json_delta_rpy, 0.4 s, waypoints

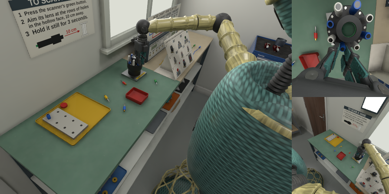R 688 -413 150, 0 0 -100, -45 -89 0, 15. Camera 214 503 743, 30 -69 -66, -87 -48 10

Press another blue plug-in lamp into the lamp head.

{"arm": {"position": {"x": -0.5, "y": 0.4, "z": 0.4}, "rotation": {"roll": 0.0, "pitch": 0.1, "yaw": 0.0}, "grip": 0.27}}
